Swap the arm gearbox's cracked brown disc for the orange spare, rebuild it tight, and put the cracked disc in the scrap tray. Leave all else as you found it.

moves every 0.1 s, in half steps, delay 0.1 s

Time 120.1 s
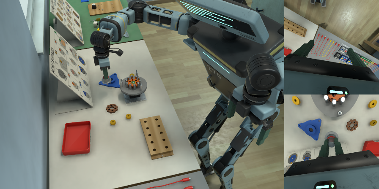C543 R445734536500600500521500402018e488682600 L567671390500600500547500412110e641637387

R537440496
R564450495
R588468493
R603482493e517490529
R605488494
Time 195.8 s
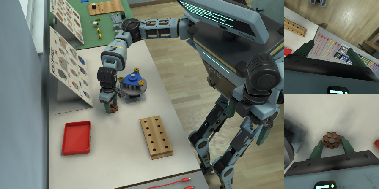C543 R451767510500600500454500411058e480698579 L567671390500600500547500412110e641637387

R480442474503490507500
R464442453502484511500
R447458434503476517500e488474429
R436470422505472519500
R433474419504470521500
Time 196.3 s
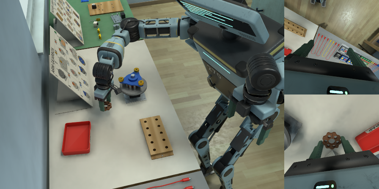C543 R441754498490599502468498405058e478691564 L567671390500600500547500412110e641637387

R433474417502470521500
R433472417502470521500
R433474417504470521500
R435476420504470521500
R445494432503474519500
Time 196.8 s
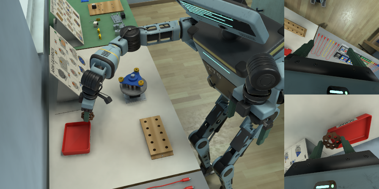C543 R425747478474597501493499400058e479689543 L567671390500600500547500412110e641637387

R462522453502482514500
R476542474500490510500
R488544490
R496532497
R500514500
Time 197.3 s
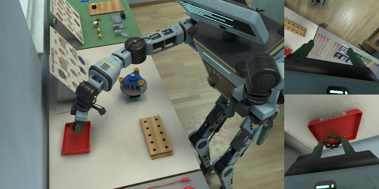C543 R416753467464593498507501400057e485693526 L567672390500600500547500412110e641637387

hold
hold
hold
hold
R500512498500500500508
R503524496
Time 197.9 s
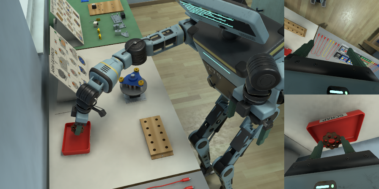C543 R416755467464593498507500400058e486695526 L567671390500600500547500412110e641637387

R503534496
R500536498
R498536500500502500508
R500530500
R500524500
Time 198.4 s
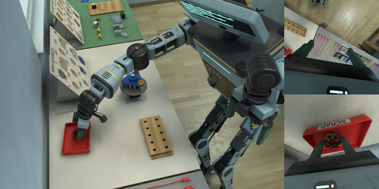C543 R416764466464593498506500400059e488700522 L567671390500600500547500412110e641637387

R500518502
R502514500
hold
hold
hold
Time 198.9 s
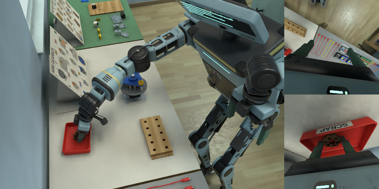C543 R416767466464593498506500400059e489701522 L567671390500600500547500412110e641637387

R500502500500500500513
hold
hold
hold
R498492500
R498474500
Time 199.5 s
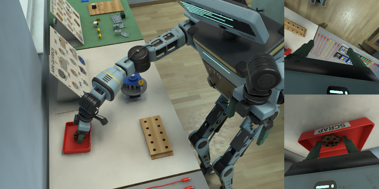C543 R416767466464593498506501400072e489701521 L567671390500600500547500412110e641637387

R502448500498500498500
R506424503499500496500
R520416514500500488500
R541422523502500474500
R555430532504500466500
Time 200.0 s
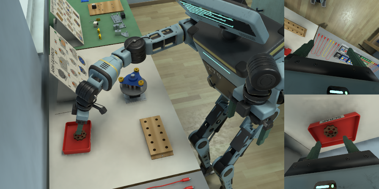C543 R421748469474596498506500400072e484690530 L567671390500600500547500412110e641637386

R561436535503498462500
R555446532502498466500
R543460524502500474500
R526476515503500482500
hold
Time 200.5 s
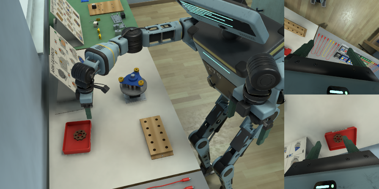C543 R433735476499600500507500400072e481684536 L567671390500600500547500412110e641637387

hold
hold
hold
hold
hold
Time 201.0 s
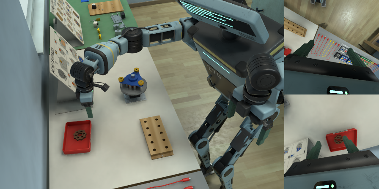C543 R433735476500600500507500400072e481684536 L567671390500600500547500412110e641637387

hold
hold
hold
hold
hold
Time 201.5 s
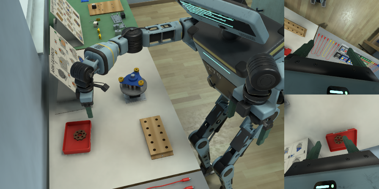C543 R433735476500600500507500400072e481684536 L567671390500600500547500412110e641637387

done
